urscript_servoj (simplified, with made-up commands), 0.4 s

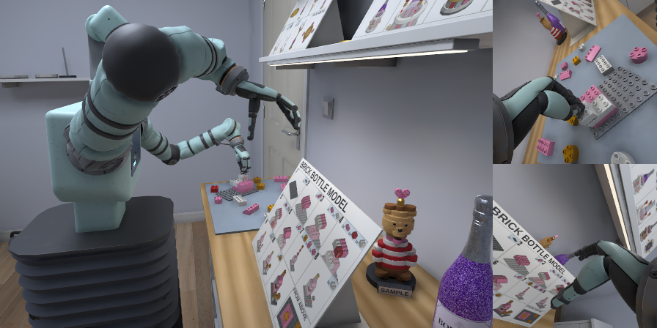R joints 121 87 -81 135 -148 123 -141, 413 -265 383, 16 -27 -95, 93 -27 23, 81, tips 13 -10 103, 18 89 104, 3 89 105. L joints 24 46 7 95 113 -112 -12, 465 351 90, 0 0 -100, -47 88 0, 0, tips 11 -40 102, 18 -38 104, 3 -39 104. Torso joints 273. Base. Camera 228 -883 504, 19 94 -29, 98 -20 -2
right: servoj([2.1157, 1.5116, -1.4136, 2.3566, -2.5826, 2.1507, -2.4552])
right: rq_move(0)
right: set_thumb([0.013, -0.010, 0.103])
right: set_index([0.018, 0.089, 0.104])
right: set_middle([0.003, 0.089, 0.105])
left: servoj([0.4104, 0.8040, 0.1152, 1.6517, 1.9776, -1.9571, -0.2108])
left: rq_move(255)
left: set_thumb([0.011, -0.040, 0.102])
left: set_index([0.018, -0.038, 0.104])
left: set_middle([0.003, -0.039, 0.104])
set_torso([0.273])
set_base([0.000, 0.000, 0.0000])

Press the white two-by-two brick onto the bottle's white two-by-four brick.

right: servoj([2.1156, 1.5089, -1.4143, 2.3544, -2.5833, 2.1509, -2.4552])
left: servoj([0.4002, 0.7880, 0.1163, 1.6414, 1.9567, -1.9464, -0.2360])
left: set_thumb([0.018, -0.070, 0.082])
left: set_index([0.015, -0.015, 0.090])
left: set_middle([0.005, -0.026, 0.097])
set_base([0.000, 0.000, -0.0001])
